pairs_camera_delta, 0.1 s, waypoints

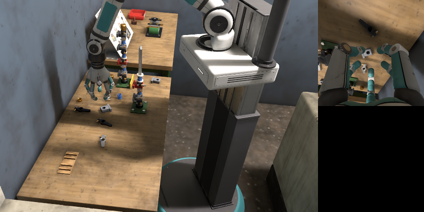R -280 -58 1405, -5 80 60, -74 -43 52, 57, tips 0 -37 146, 35 -11 146, 21 30 146, -21 30 146, -34 -11 146. Base. Camera 937, 6 -80 -60

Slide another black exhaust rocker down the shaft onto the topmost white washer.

position x=+2 y=+61 z=-13 rotation rx=-1.0 ry=+16.4 rz=+12.1 grip=+1 thumb thumb_x=+0 thumb_y=+1 thumb_z=+0 index index_x=+0 index_y=+0 index_z=+0 middle middle_x=+0 middle_y=+0 middle_z=+0 ring ring_x=-1 ring_y=+0 ring_z=+0 little little_x=+0 little_y=+0 little_z=+0 | base forward=+0 left=+0 turn_left=+0.0
